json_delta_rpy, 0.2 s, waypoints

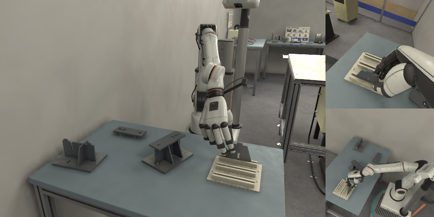R 496 197 65, 0 33 -94, 100 -3 -1, 15, tips 21 48 177, 34 84 178, 9 85 178, -14 57 93, -30 56 84. Base. Camera 1343 280 547, -86 -36 -37, -38 93 -2

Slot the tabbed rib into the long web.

{"arm": {"position": {"x": -1.1, "y": 3.3, "z": -10.5}, "rotation": {"roll": 0.1, "pitch": -0.1, "yaw": -0.1}, "grip": 0.04, "thumb": {"thumb_x": -0.1, "thumb_y": 4.3, "thumb_z": 0.0}, "index": {"index_x": 0.0, "index_y": -6.0, "index_z": 0.0}, "middle": {"middle_x": 0.0, "middle_y": -3.6, "middle_z": 0.0}, "ring": {"ring_x": -0.1, "ring_y": 0.2, "ring_z": -0.7}, "little": {"little_x": 0.4, "little_y": -0.1, "little_z": 0.0}}, "base": {"forward": 0.0, "left": 0.2, "turn_left": 0.0}}
